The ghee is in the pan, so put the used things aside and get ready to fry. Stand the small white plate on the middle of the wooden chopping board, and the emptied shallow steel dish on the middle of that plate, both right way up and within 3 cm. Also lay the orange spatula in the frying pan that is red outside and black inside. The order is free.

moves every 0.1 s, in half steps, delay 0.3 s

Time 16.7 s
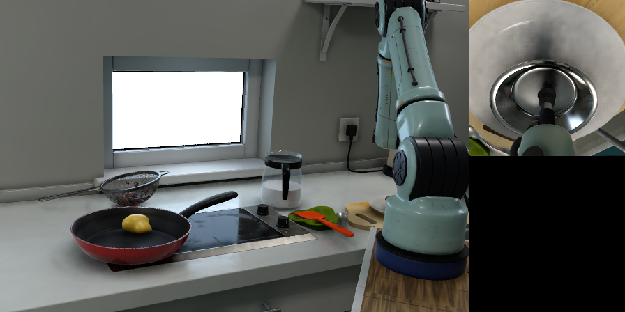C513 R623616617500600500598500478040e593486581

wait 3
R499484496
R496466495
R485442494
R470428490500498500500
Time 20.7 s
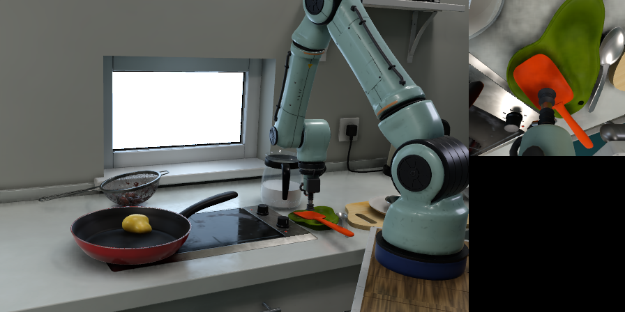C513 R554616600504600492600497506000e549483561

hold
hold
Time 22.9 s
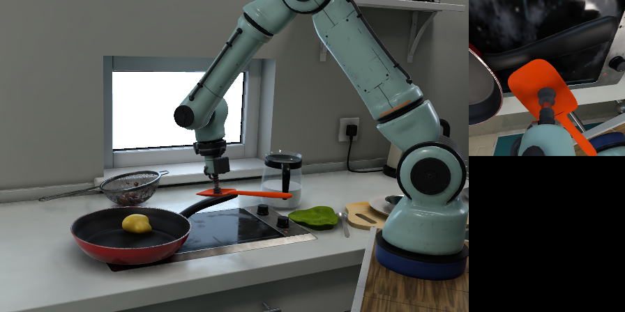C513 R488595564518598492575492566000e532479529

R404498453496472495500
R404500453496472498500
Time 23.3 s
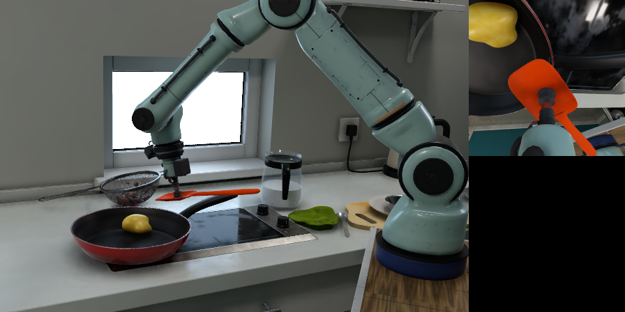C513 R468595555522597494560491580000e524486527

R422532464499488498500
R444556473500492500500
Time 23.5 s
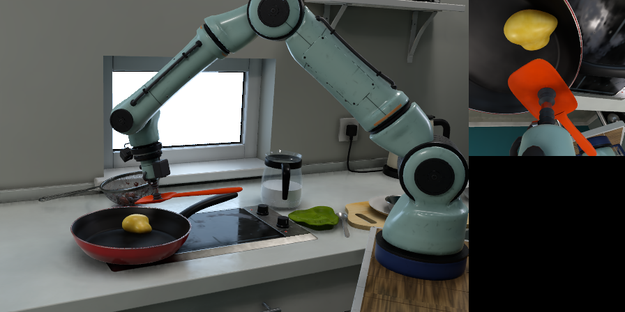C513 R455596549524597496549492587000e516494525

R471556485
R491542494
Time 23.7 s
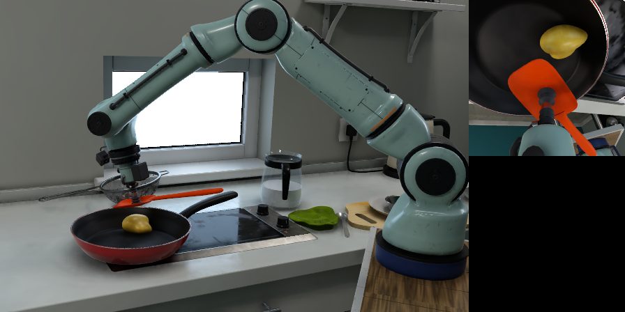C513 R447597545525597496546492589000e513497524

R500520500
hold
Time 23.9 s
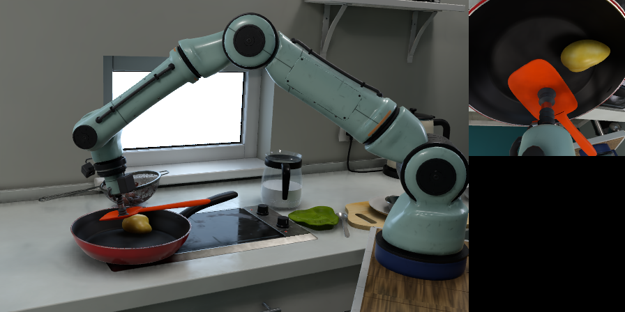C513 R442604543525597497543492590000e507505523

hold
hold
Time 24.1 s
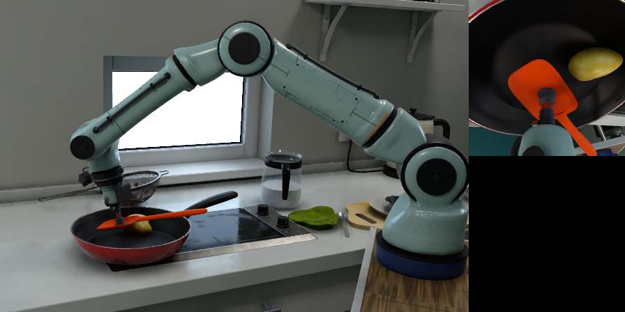C513 R441608543525597497544492590000e505509523

R502498499
R502504499
R503514498
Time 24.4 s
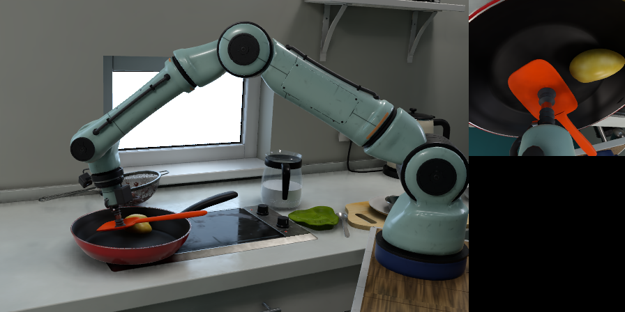C513 R441609543524597497544492590000e505509523

R504522499
R503528500
R500526500
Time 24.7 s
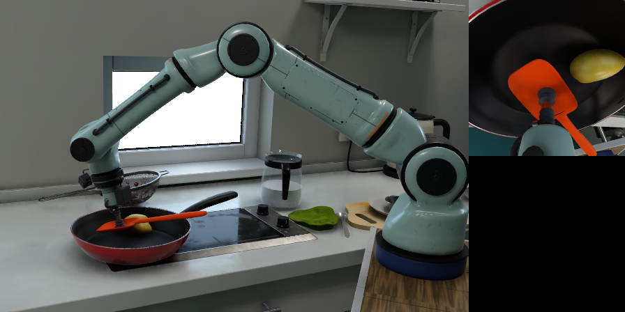C513 R441609543524597497544492590000e505509523

R502516499
R502508499500500500530
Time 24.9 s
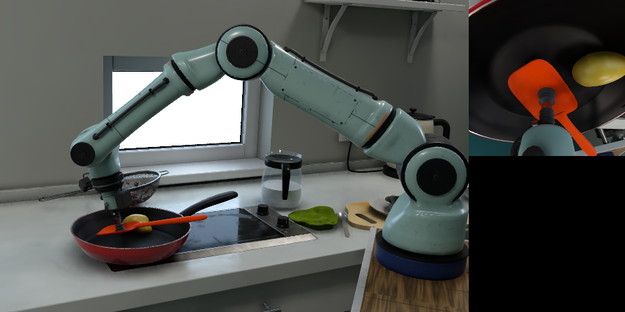C513 R441613543524597497544492590000e504512523

hold
hold
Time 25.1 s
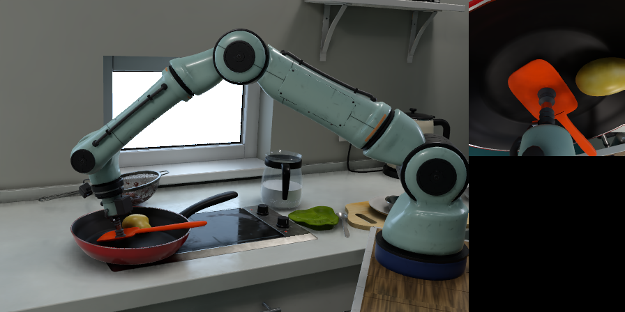C513 R441616543524597497544492590000e503513523

hold
hold
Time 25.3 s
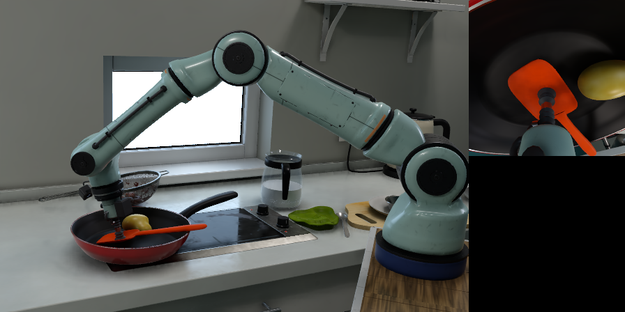C513 R441616543524597497544492590000e503513523

hold
hold
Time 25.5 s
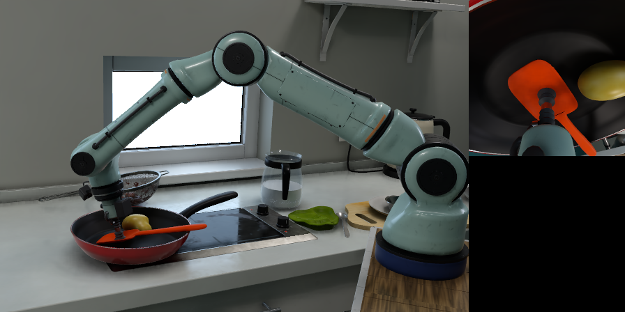C513 R441616543524597497544492590040e503514523

hold
R503484500
R504464499
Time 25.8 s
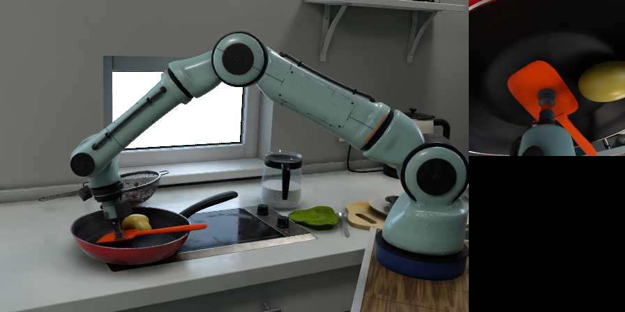C513 R441616543525597497544492590040e503513523

R506438498500500503500
R508416497502500509500
R516404495503502518500
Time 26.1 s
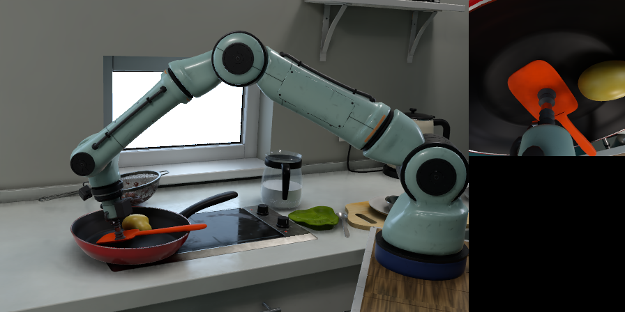C513 R441614543525597497544492590040e504511523

R525400493504502525500
R532404493502500526500
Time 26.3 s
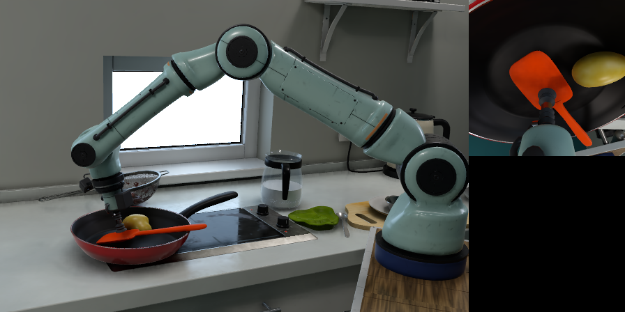C513 R441609542524597497544492590040e505509523

R534414492503500523500
R530438493504500515500
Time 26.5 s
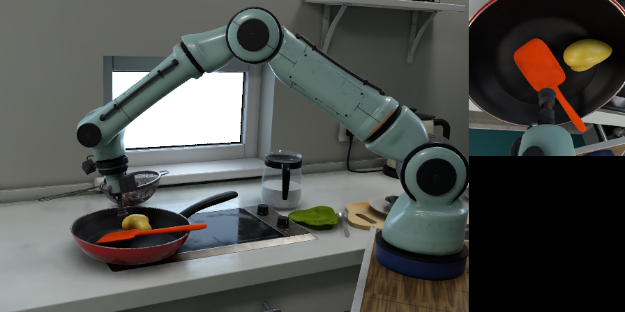C513 R443599542518598498545494589040e511499521

R524460495502500506500
R513480497
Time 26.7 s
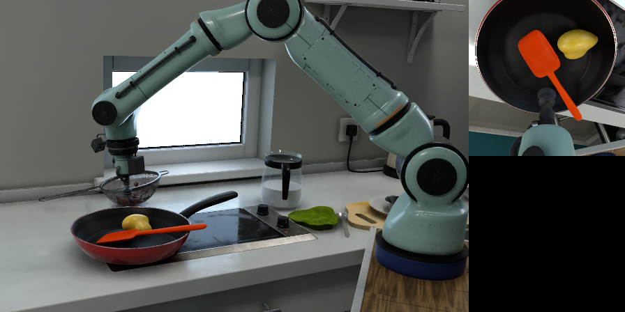C513 R447586541505600499545498589040e523485518

hold
hold
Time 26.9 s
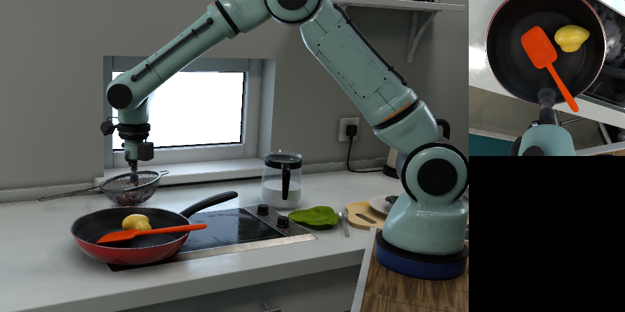C513 R449581541501600500545499589040e526482518

hold
hold
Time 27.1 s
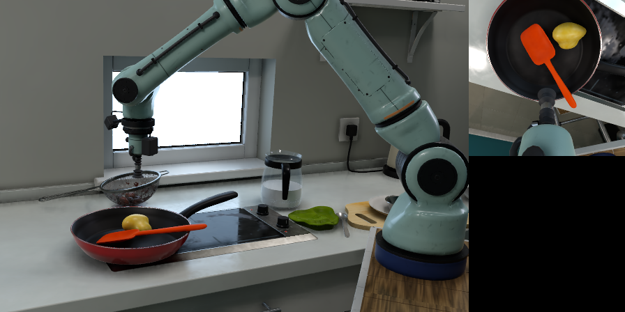C513 R451579540500600500545500589040e528480517

hold
hold
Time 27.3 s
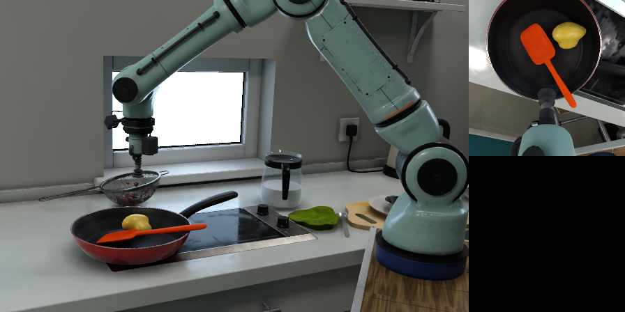C513 R451579540500600500545500589040e528480517

hold
hold
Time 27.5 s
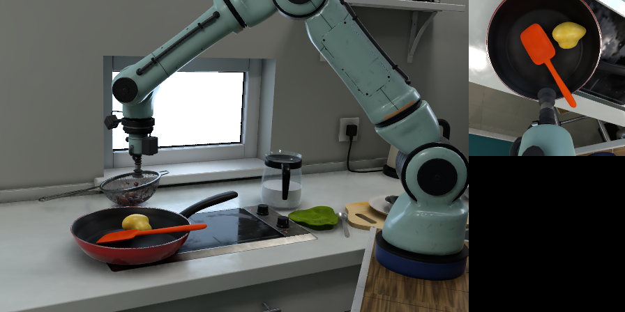C513 R451579540501600500545499589040e528480517

hold
hold
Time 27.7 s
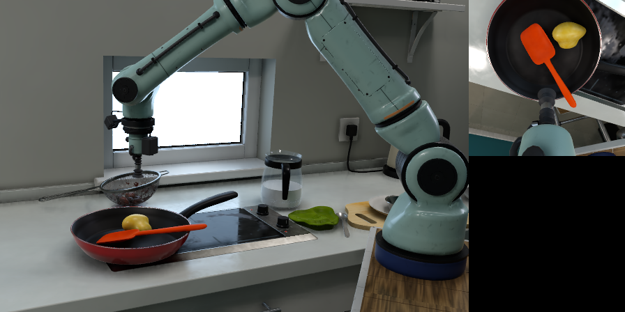C513 R451579540501600500545499589040e528480517

hold
hold
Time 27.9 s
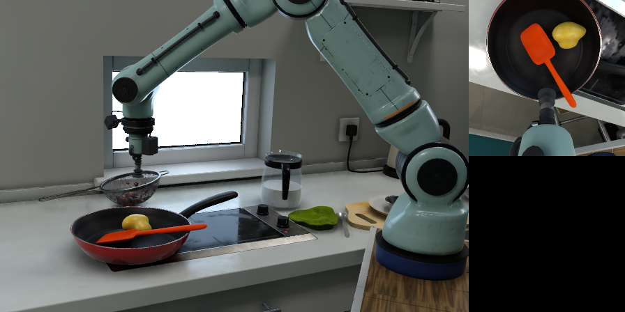C513 R451579540501600500545499589040e528480517

done
